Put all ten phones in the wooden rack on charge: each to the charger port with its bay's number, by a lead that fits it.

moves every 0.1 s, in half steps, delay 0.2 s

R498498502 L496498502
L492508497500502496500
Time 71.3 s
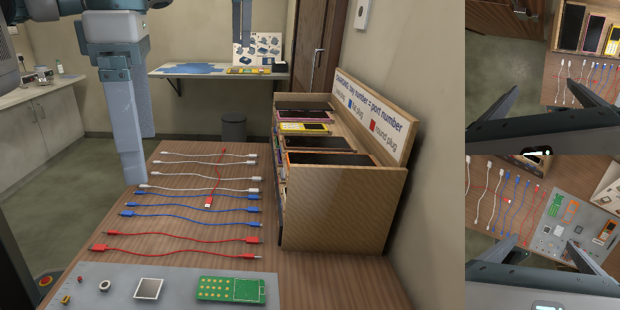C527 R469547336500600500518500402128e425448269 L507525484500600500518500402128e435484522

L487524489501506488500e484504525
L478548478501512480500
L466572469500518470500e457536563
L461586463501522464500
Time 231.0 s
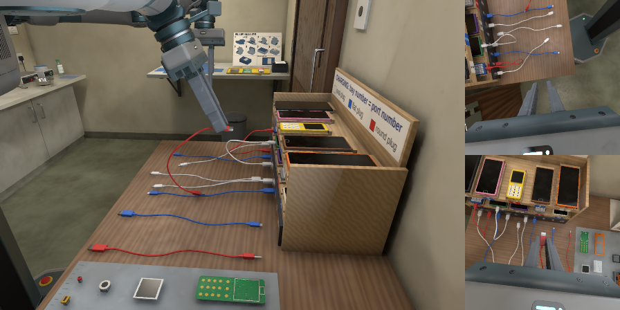C527 R496558386542591497492500400015e465489304 L477557485499598479400500508024e410501549

R548590496
R542592497
R538596497
R536600497
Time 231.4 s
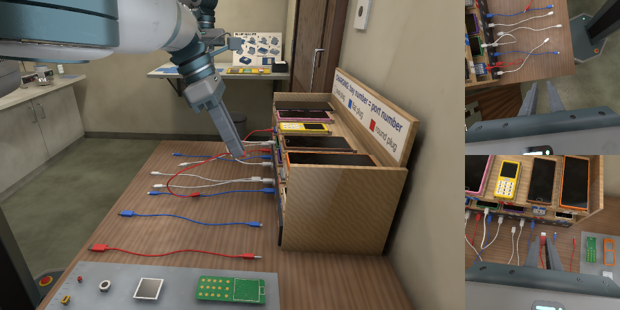C527 R505572386542591497492500400015e466497304 L477557485499598479400500509024e410502549

R535600495
R536594495
R536584497
R532568496
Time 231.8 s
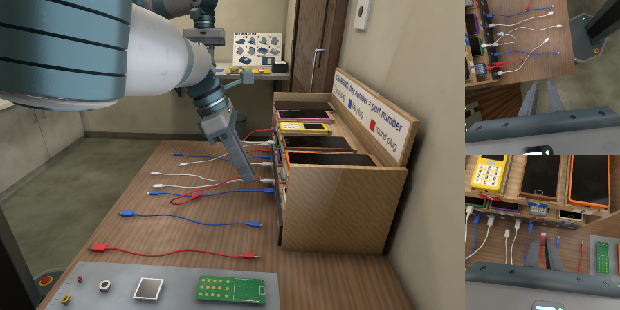C527 R511588385542591497492500400015e466506306 L477557485499598479400500509024e410501549

R526552496
R520532496
R516518495
R512508497
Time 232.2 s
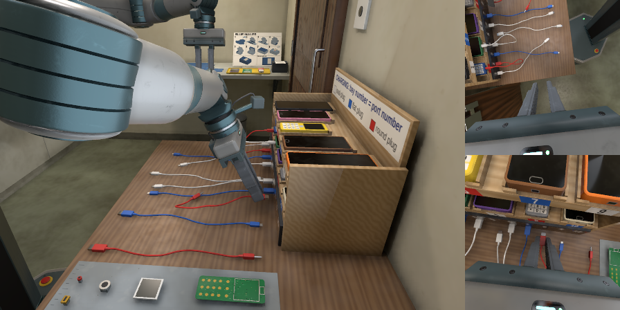C527 R516599385543590497492500400015e466513308 L477557485499598479400500509024e410501549

R508502497
hold
hold
R500498500
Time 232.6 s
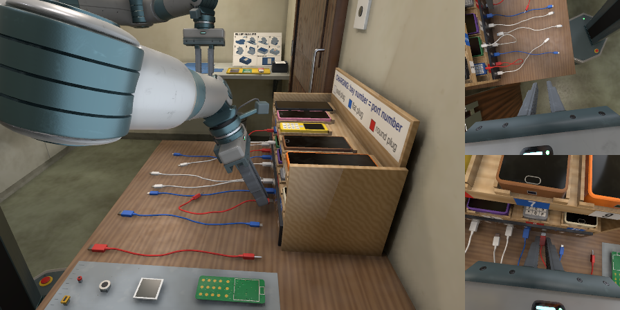C527 R518601384543590497492500400015e466514308 L477557485499598479400500509024e410501549

hold
hold
hold
hold
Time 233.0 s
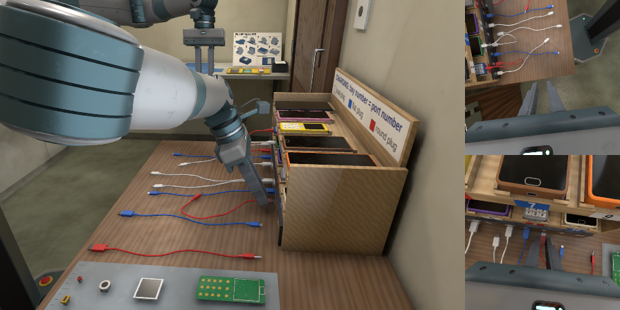C527 R518601384543590497492500400015e466514309 L477557485499598479400500509024e410501549

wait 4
R500500500
hold
hold
R500500500
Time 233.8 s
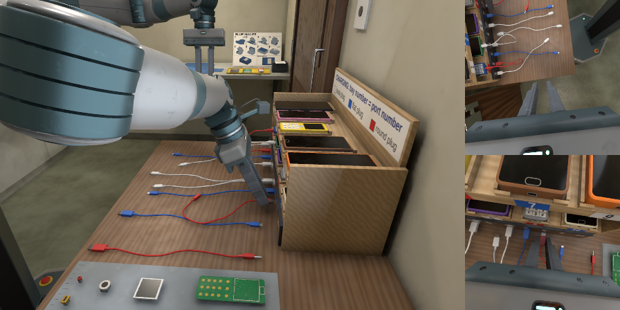C527 R519601384543590497492500400015e466514309 L477557485499598479400500509024e410501549

R502500498
hold
R502498498
R502498498
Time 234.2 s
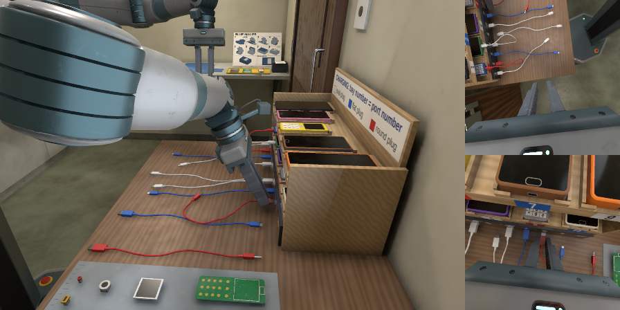C527 R519601384543590497492500400015e466514309 L477557485499598479400500509024e410501549

R504498498
hold
R504498498
hold
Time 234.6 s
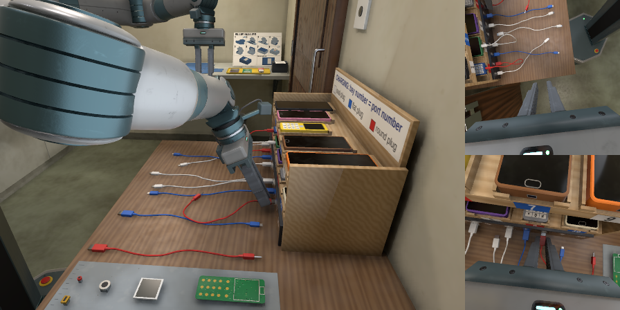C527 R519601384543590497492500400015e466514309 L477557485499598479400500509024e410501549

R504498498
R504498498
R506498496
hold
R506498496
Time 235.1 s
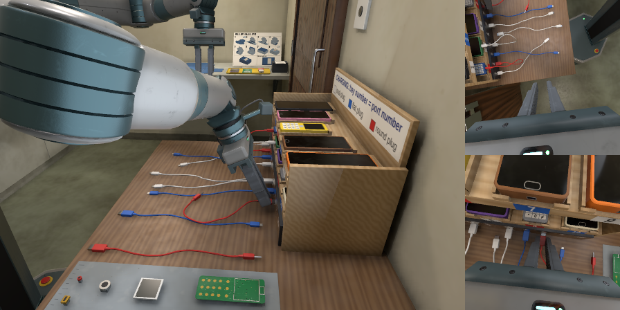C527 R520601384542591497492500400015e466514309 L477557485499598479400500509024e410502549

R508498497
hold
R508498497
R508498497
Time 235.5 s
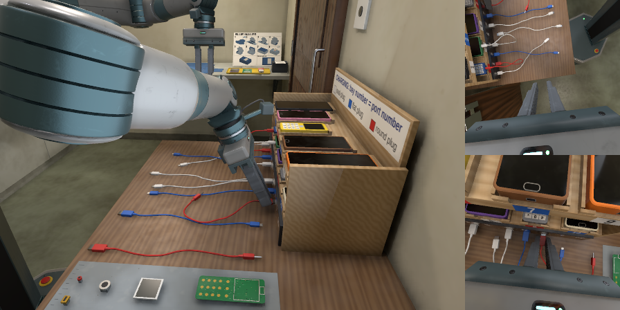C527 R520601384542591497492500400015e466514309 L477557485499598479400500509024e410502549

R510498499
hold
R512500499
hold
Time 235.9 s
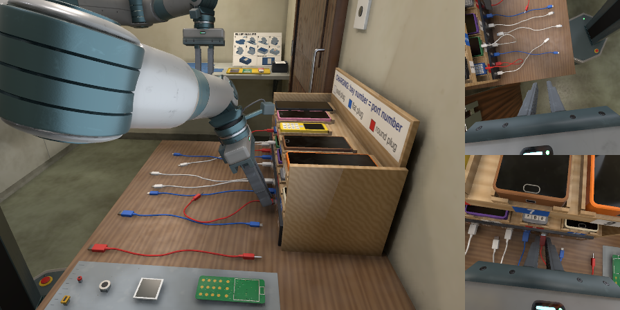C527 R520601384542591497492500400015e466514309 L477557485499598479400500509024e410502549

R512500499
hold
R508500497
R510500497
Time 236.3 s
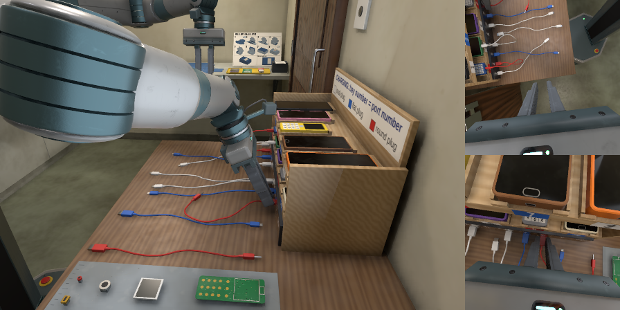C527 R521601384542591497492500400015e466514310 L477557485499598479400500509024e410502549

hold
R500500498500500500500
hold
hold
hold
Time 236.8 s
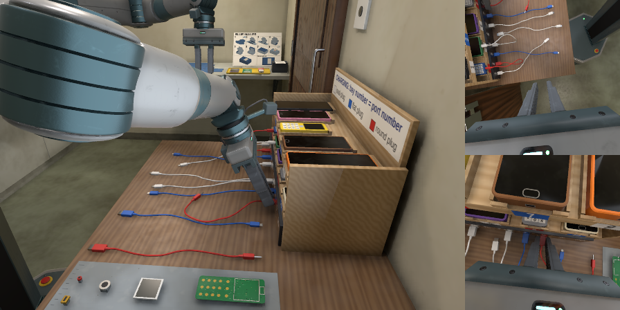C527 R521601384542591497492500400015e466514310 L477557485499598479400500508024e410502549

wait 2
R498500500
hold
R496498500
hold
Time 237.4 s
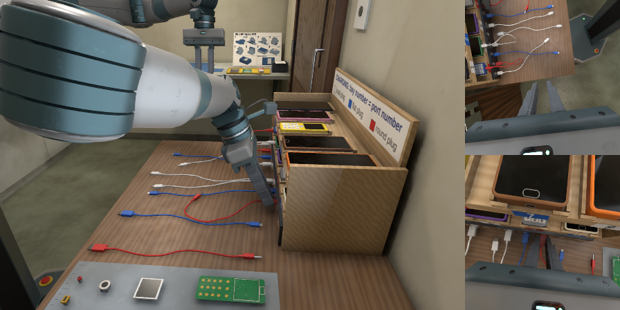C527 R521601384542591497492500400015e466514310 L477557485499598479400500509024e410502549

hold
hold
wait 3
R496498500500500500514
R496498500500500500512
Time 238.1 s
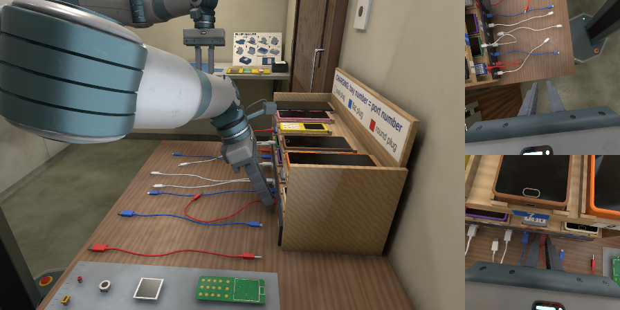C527 R521601384542591497492500400015e466514310 L477557485499598479400500509024e410501549

hold
hold
hold
hold
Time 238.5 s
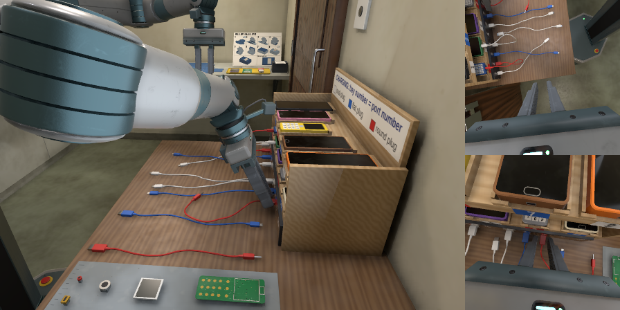C527 R521601384542591497492500400027e466514310 L477557485499598479400500508024e410501549

hold
R494478500500500500492
R490458501
R480448504500490502500
R465452505500480506500
R443460506499468510500
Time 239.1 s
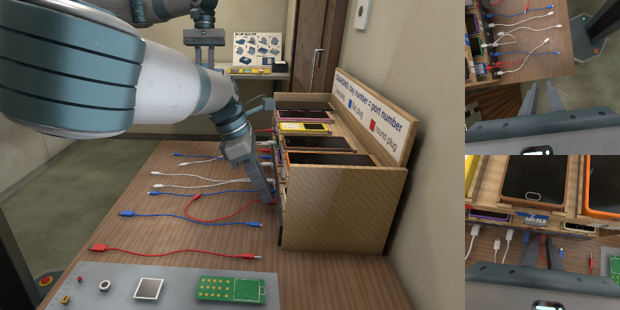C527 R520598384542591497492500400019e466513309 L477557485498598479400500509024e410501549

R421466504499460512500
R403472507499454512500
R395476506497452512500
R395484508497452514500
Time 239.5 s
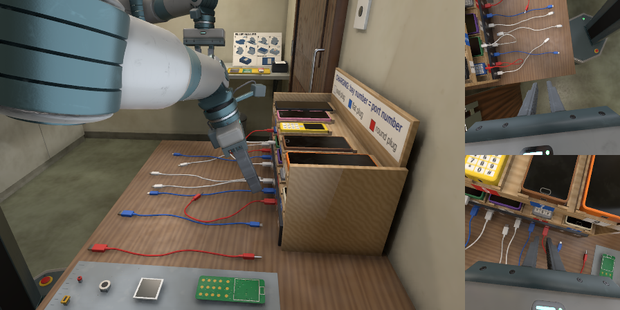C527 R512592385538593503509500400019e465508305 L477557485498598479400500509024e410502549

R403492509497452514500
R415500512495452512500
R425506512495452512500
R429514515493452512500
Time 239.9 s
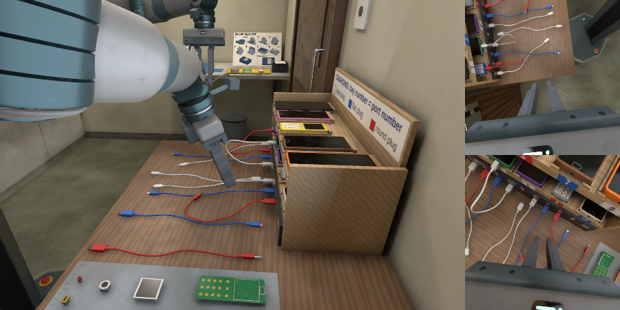C527 R496590387530595510534500406019e463505299 L477557485499598479400500508024e410502549

R433520515493452512500
R433528517493452510500e507500515
R437534517493452510500
R445538518493454510500
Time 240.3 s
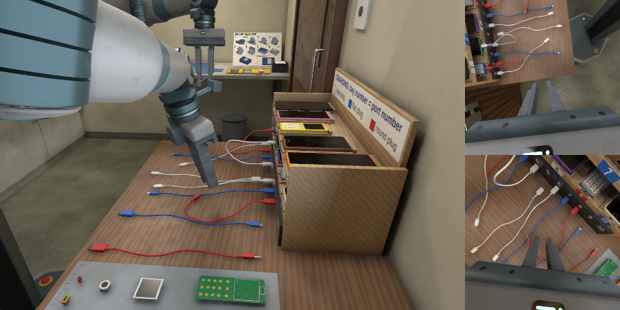C527 R486592389521597514557499418019e462505298 L477557485499598479400500509024e410502549

R453540514493458508500
R465536513496466506500
R473530512496474506500
R483520507498484504500
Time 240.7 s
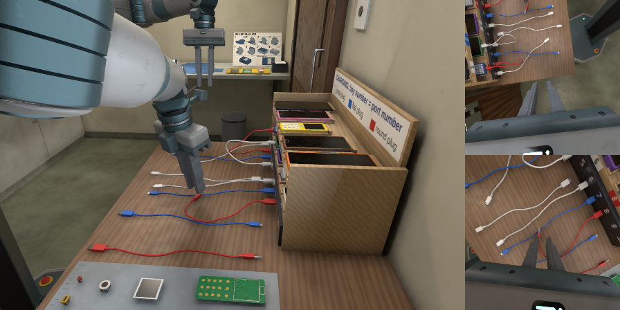C527 R478598392513598514575499434019e464506301 L477557485499598479400500509024e410501549

R490510503
hold
hold
hold
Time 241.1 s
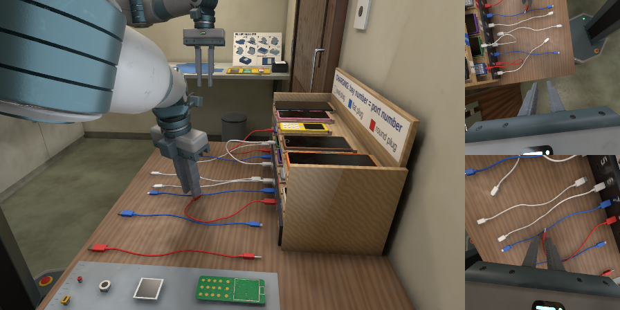C527 R475601393510598514581500441019e464507303 L477557485499598479400500509024e410501549

R498500500
R500502500
R504506498
R504508498
R504510496500498500500
R504510498
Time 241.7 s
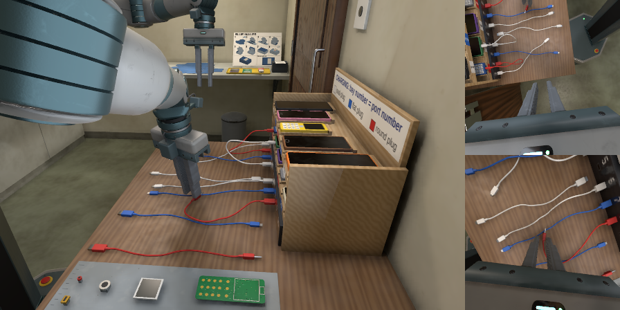C527 R476602393510598514581500441019e464508304 L477557485499598479400500509024e410501549

R504510496
R502510498
R500510498
R500508500
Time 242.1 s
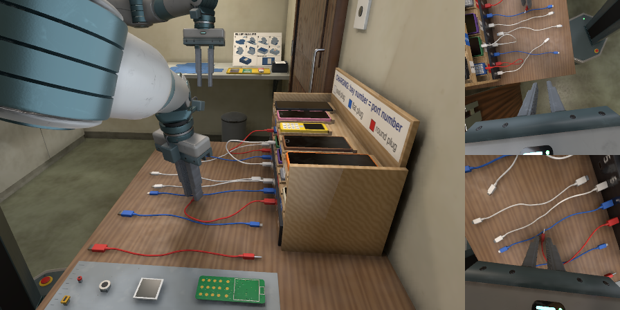C527 R476604393510598514582500442019e464509304 L477557485499598479400500509024e410501549

R500506500
hold
R498502500
hold
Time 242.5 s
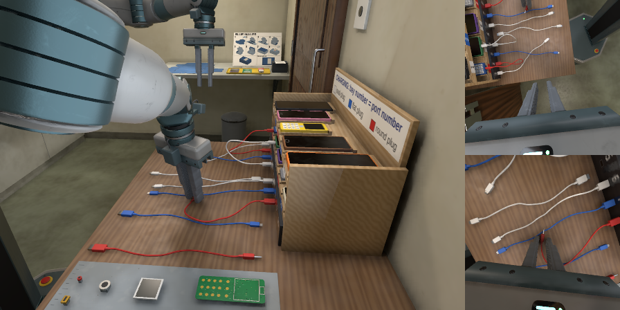C527 R477605393510598514582500442019e464510304 L477557485499598479400500509024e410501549

R498500498
R498500498
R498502498
hold
hold
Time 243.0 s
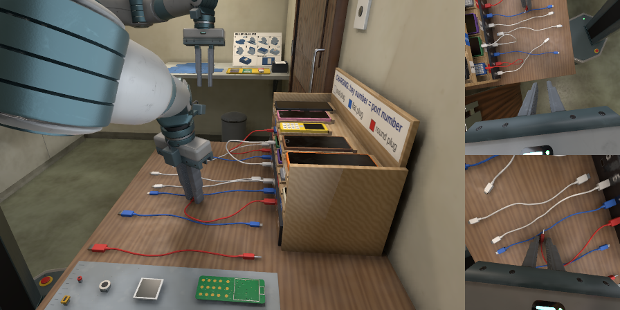C527 R477606393510598514582500442019e464510304 L477557485499598479400500509024e410501549

R500500500
hold
R500502500
R498502500
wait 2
R498498500
hold
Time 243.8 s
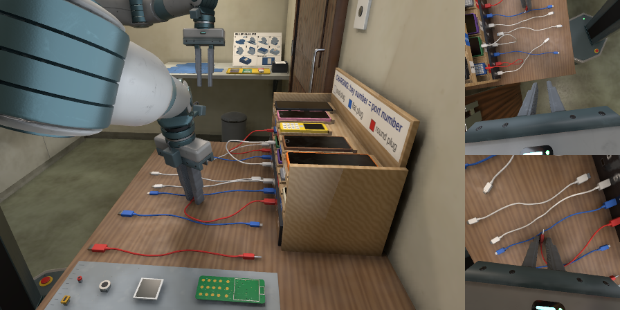C527 R477606393510599514582500442019e464510304 L477557485499598479400500509024e410501549

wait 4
R498498498500500500481
hold
hold
hold
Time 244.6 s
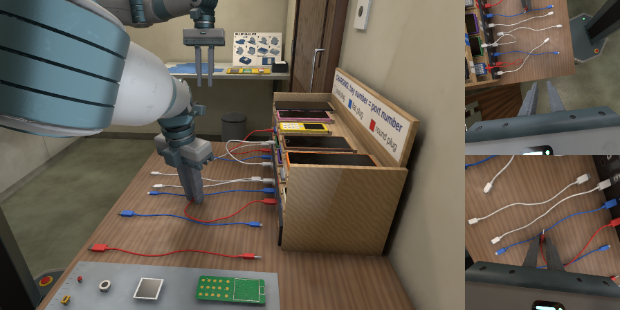C527 R477606393510598514582500442009e464510304 L477557485499598479400500509024e410501549

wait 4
R500484500500502498500
R504468500500506498500
R514452501500518500500
R524442500498528502500
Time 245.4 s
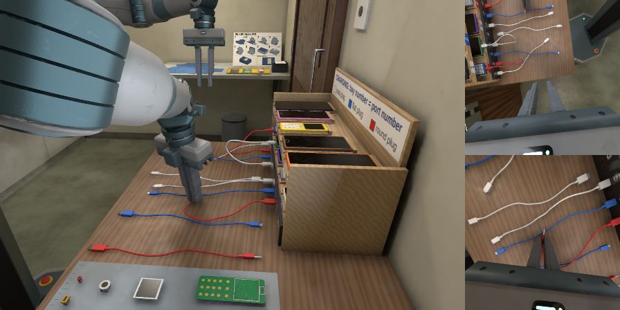C527 R477606393510599514581500442008e464510304 L477557485499598479400500509024e410501549

R536436501498538502500
R546434503498542502500
R552434504498544500500
R556434504500546500500
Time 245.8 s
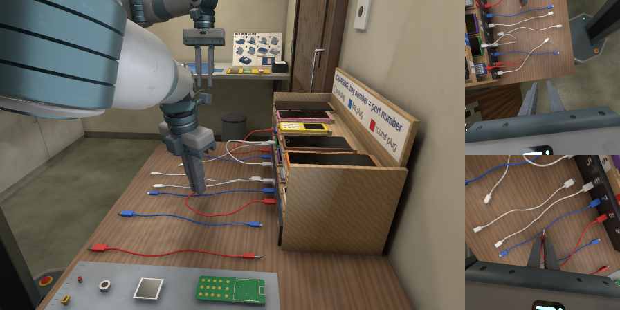C527 R480598393511599512574500433008e465506304 L477557485499598479400500509024e410501549

R560438503500546500500
R562444501500546500500
R562460499500546500500
R564474497500546498500
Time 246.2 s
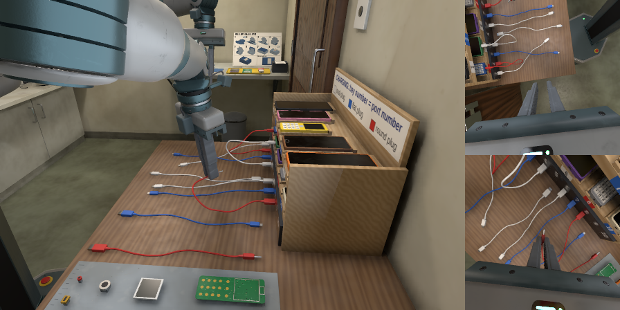C527 R489588394514599509555500417008e466501306 L477557485499598479400500509024e410501549

R565490493500546498500
R565500489500546498500
R563508487500546498500
R561510485500546498500e508506525
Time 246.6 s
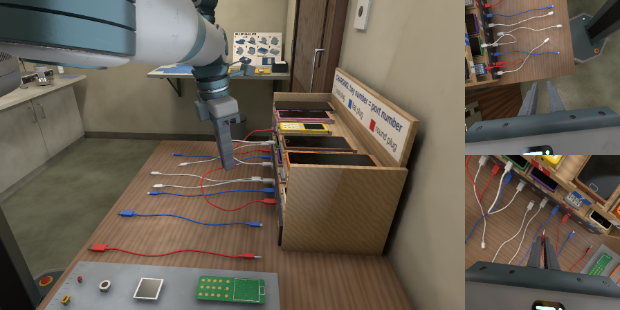C527 R499583394515599505533500406008e468499309 L477557485499598479400500509024e410501549

R559510486500544498500
R555510488500540500500
R547510489500532500500
R537510493500526500500
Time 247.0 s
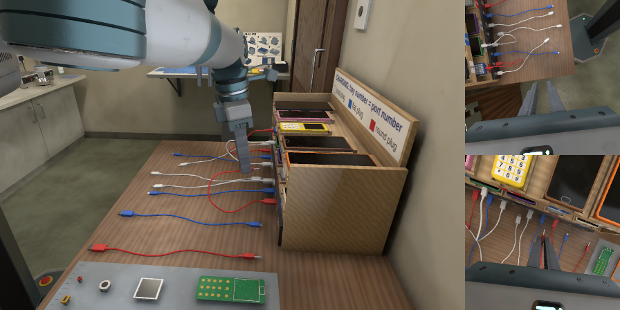C527 R509585392516599501509500400008e469500313 L477558485499598479400500509024e410501549

R529506494
R522504496
R516502495
R510500497
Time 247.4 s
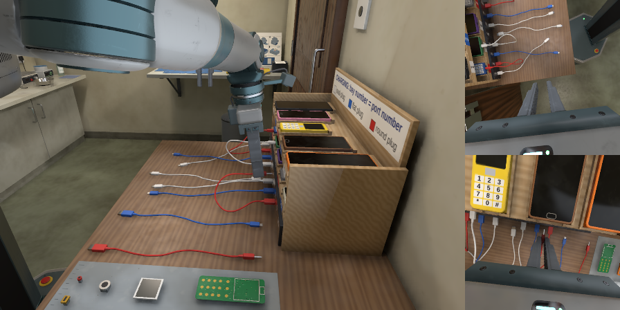C527 R516587391516599499494500400008e470501316 L477557485499598479400500509024e410502549

hold
R502498498
hold
hold
